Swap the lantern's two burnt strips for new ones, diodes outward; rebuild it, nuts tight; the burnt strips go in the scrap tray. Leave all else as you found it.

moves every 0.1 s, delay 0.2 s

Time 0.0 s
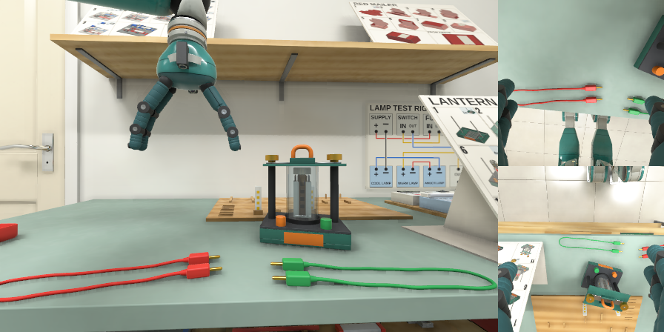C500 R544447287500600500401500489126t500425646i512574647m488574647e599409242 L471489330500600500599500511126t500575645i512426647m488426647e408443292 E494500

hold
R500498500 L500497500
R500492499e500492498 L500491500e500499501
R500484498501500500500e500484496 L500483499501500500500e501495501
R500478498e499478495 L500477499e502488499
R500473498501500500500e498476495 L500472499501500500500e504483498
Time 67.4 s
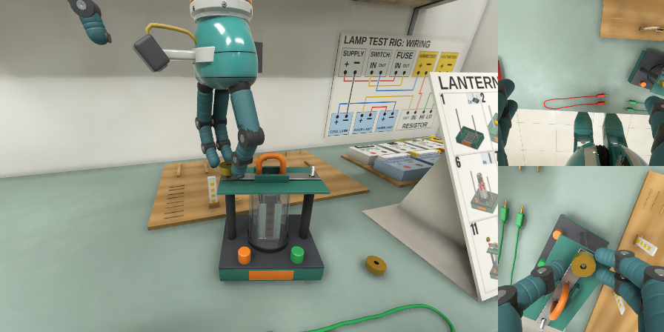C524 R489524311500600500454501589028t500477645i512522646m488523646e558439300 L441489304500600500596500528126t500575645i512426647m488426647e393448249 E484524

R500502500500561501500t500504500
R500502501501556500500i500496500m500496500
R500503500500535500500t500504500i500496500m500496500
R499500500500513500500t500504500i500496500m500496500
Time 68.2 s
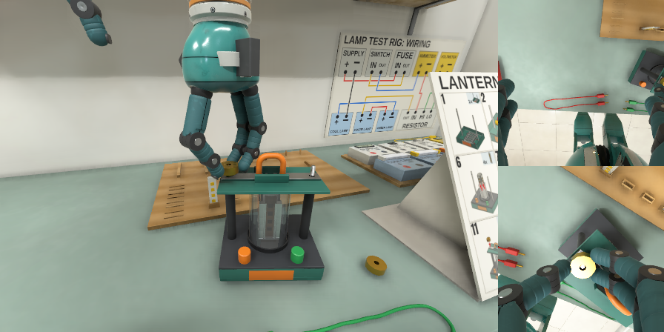C524 R489525311500600500568500574019t500482645i512518647m488517647e554432297 L441489304500600500596500528126t500575645i512426647m488426647e393448249 E484524

R501500499500453500500
R501500499500442500500t500508498i500493498m500495499e508511505
R501499499500439500500t500508498i500493498m500495499
R501499499500439500500t500509497i500492497m500493498e507511504
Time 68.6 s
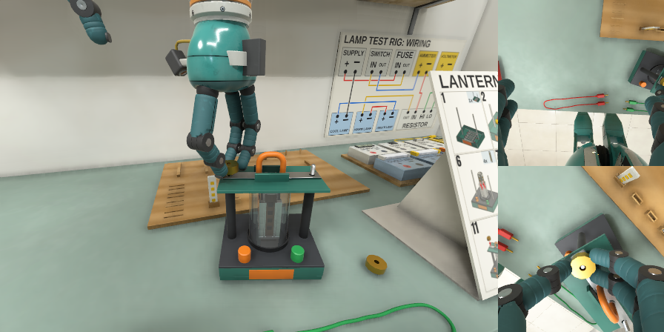C524 R489525311500600500538500593016t500483644i512516646m488516646e555434298 L441489304500600500596500528126t500575645i512426647m488426647e392448249 E484524

R501500500500440500500t500510496i500490497m500492497
R501500500500440500500i500489496m500491497e505510504
R500500500500440500500
R499500500500439500500e503510503
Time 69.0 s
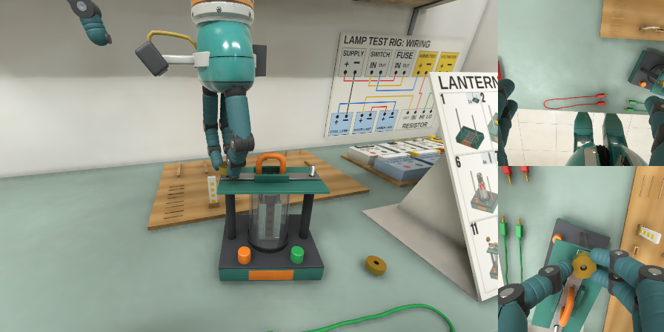C524 R490525311500600500451500587015t500484645i512517646m488516646e558439300 L441489304500600500596500528126t500575645i512426647m488426647e393448249 E484524

R499500500500439499500
R499500500500439499500
R498500500499440500500e501508503
R498499500499439500500i500491497
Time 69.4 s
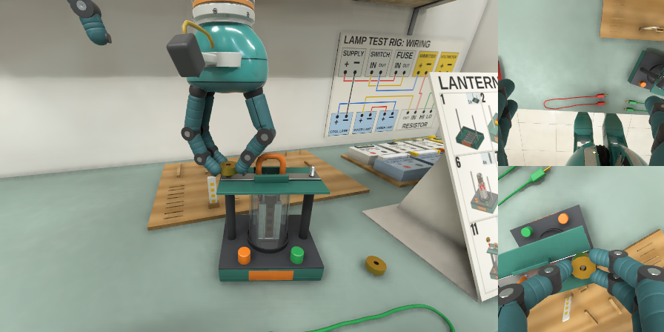C524 R490525311500600501401500515015t500484645i512516646m488516646e560444301 L441489304500600500596500528126t500575645i512426647m488426647e393448249 E484524

R498499499500439500500
R498499499500440500500e501507502
R498499499500440500500
R498499498500440500500e501506501
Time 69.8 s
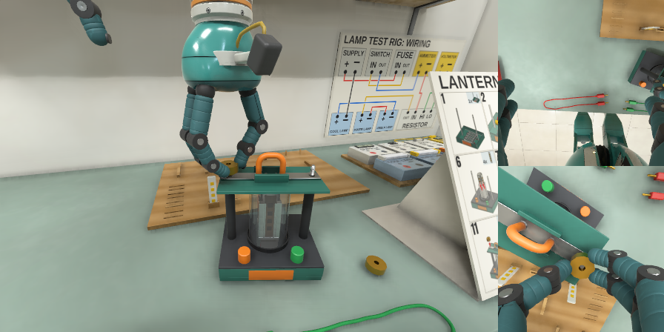C524 R489525311500600500426500432015t500483645i512515646m488515646e561448303 L441489304500600500596500528126t500575645i512426647m488426647e392448249 E484524

R498499498500439500500t500509496i500494498m500495498
R498500497500439500500t500503499i500498499m500499499e500505501
R498499498500448500500t500499500i500501500m500501500
R499497500500489500500t500498500i500502500m500503500
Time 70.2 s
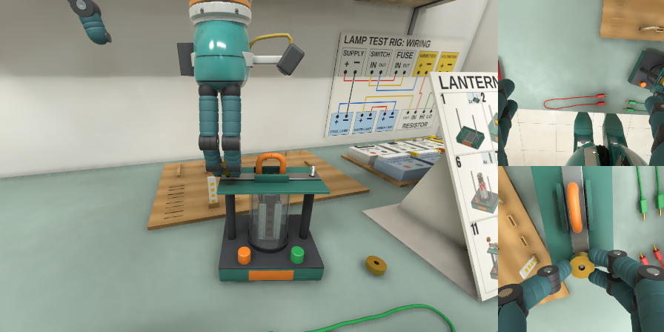C524 R489525311500600500507500400015t500482645i512515646m488514646e561451303 L441489304500600500596500528126t500575645i512426647m488426647e393448249 E484524

R500497502500534500500t500497500i500503500m500504500e500494499
R501497502500556500500t500497500i500504500m500504500
R501499501500560501500t500498500e500492498
R501500500500560501500i500503500m500503500
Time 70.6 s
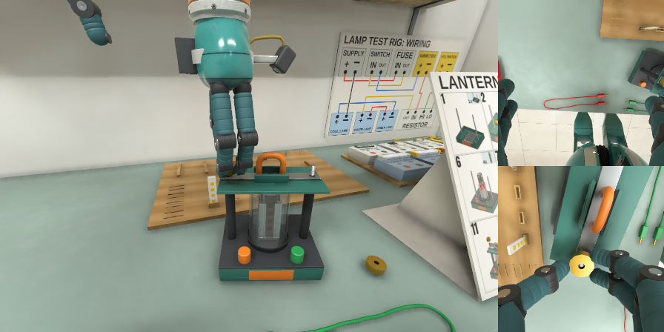C524 R489524311500600500525500403020t500480645i512518646m488517646e562451303 L441489304500600500596500528126t500575645i512426647m488426647e393448249 E484524

R501500500500561500500t500499500m500503500e498491498
R500500500500561500500i500502500m500503501
R500500499500560500500e497491498
R500500499500560500500
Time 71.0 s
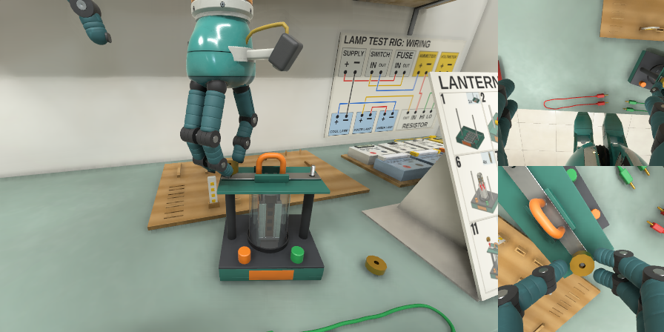C524 R489524312500600500440500420026t500478645i512521646m488520646e561447303 L441489304500600500596500528126t500575645i512426647m488426647e392448249 E484524

R501500500500560500500e497491497
R500500500500561500500
R500500499500561501500e497490496
R500501499500560501500
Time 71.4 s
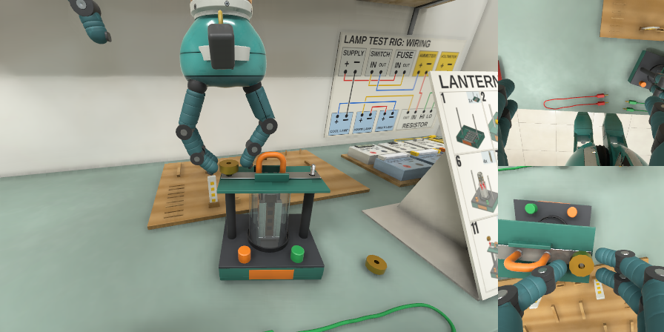C524 R489524311500600500400500497028t500477645i512522646m488523647e560443302 L441488304500600500596500528126t500575645i512426647m488426647e392447249 E484524

R500500500500561500500e495489496
R499500500500560500500
R499500499500560500500e494488496
R499501499500560500500
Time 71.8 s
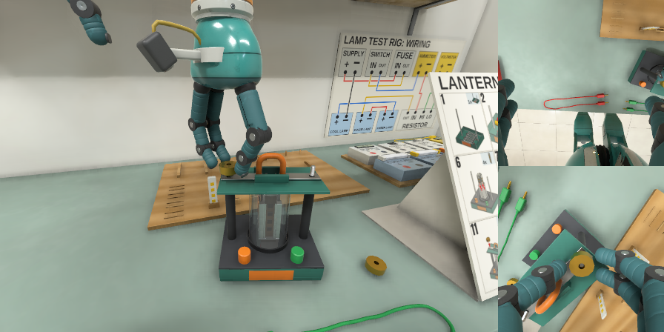C524 R489524311500600500436500576028t500477645i512522646m488523647e558440300 L441489304500600500596500528126t500575645i512426647m488426647e393448249 E484524

R500501500500560500500t500504500i500496500m500495500e493489495
R500501501500561500500t500505500
R499502500500556501500i500496500m500495500e492489494
R500503500500535500500t500505500i500496500m500495500
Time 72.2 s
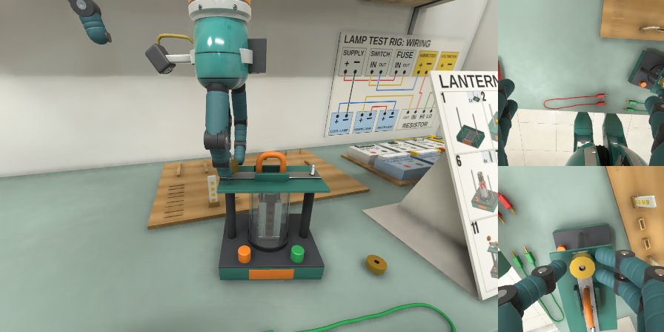C524 R489524311500600500531500595025t500479645i512521646m488521647e555433298 L441488304500600500596500528126t500575645i512426647m488426647e393447249 E484524

R500500500500513500500t500499500i500496500
Rt500505498i500498499m500497498
Rt500510496i500495498m500493497
R500500500500495500500t500514495i500493497m500491496
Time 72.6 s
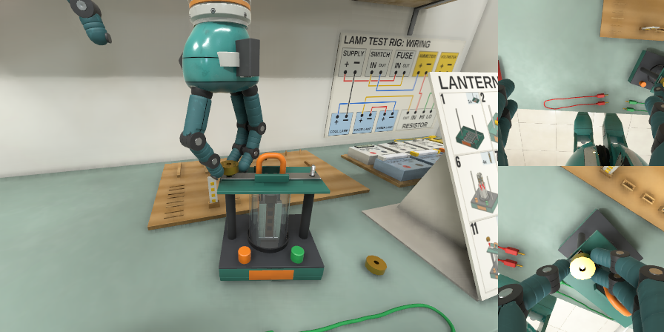C524 R489525311500600500568500574019t500481646i512517647m488517647e553432297 L441489304500600500596500528126t500575645i512426647m488426647e393448249 E484524

R500500500500475500500
R501499500500453500500i500492497m500491497e507509505
R501499500500442500500i500491497
R501500500500439500500e507511505
